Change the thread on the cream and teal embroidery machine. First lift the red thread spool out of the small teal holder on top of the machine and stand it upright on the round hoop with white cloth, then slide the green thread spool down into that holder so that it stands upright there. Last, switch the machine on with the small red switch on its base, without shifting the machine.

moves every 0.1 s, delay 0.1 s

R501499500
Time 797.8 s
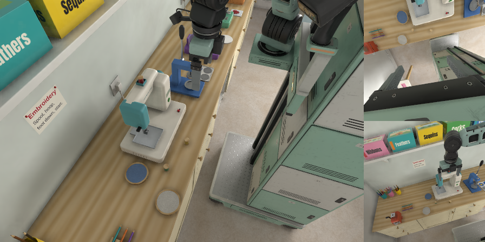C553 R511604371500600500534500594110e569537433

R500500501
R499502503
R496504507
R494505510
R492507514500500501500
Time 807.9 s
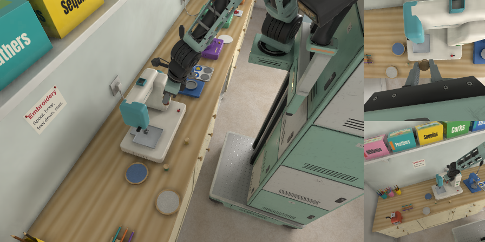C553 R481662395466594504511500599025e555549423

R509517449500482500500
R507519450500481500500
R505520451500481500500
R503523451499481500500
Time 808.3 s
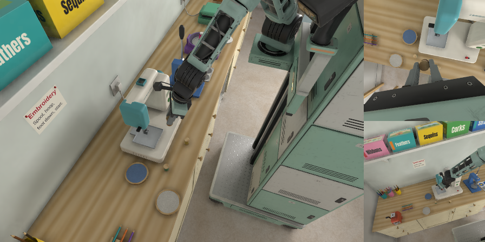C553 R484670375466594496486500599025e551557415

R501524450499481500500
R500526452500481500500
R499527454500482500500
R499528457499484500500
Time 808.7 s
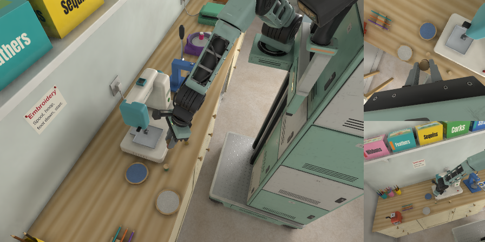C553 R484680355469594487460500592025e544570408

R499529459499485501500
R500529463499487501500
R500531467499489500500
R498531472500492500500
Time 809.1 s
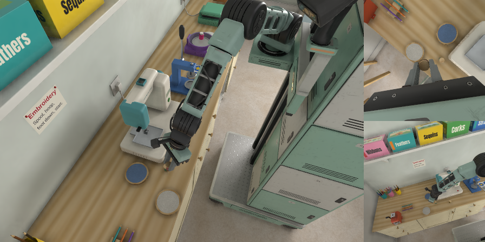C553 R483692338472594480443500582025e538585402

R498532475500493500500
R499531478499495500500
R499530482499497500500
R499528486
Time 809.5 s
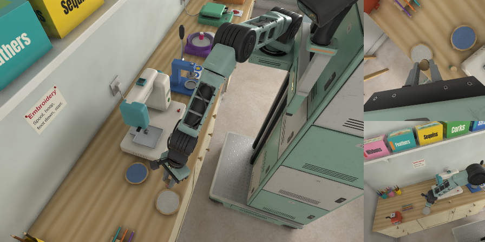C553 R482706329474594478436501577025e536602398

R499527489
R499524492500500501500
R499522493
R500517495
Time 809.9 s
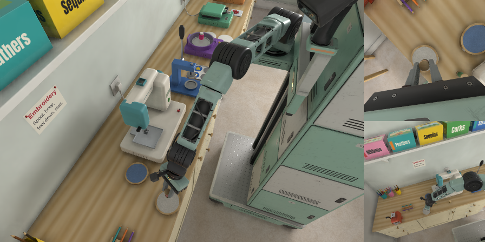C553 R482717324474594478435500576025e536614395

R500514497
R500509498
R500506499
R501502499
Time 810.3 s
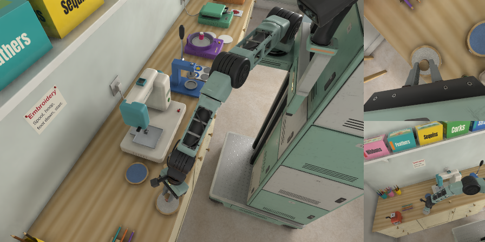C553 R481722323474594478435500576025e536620394

hold
hold
hold
hold
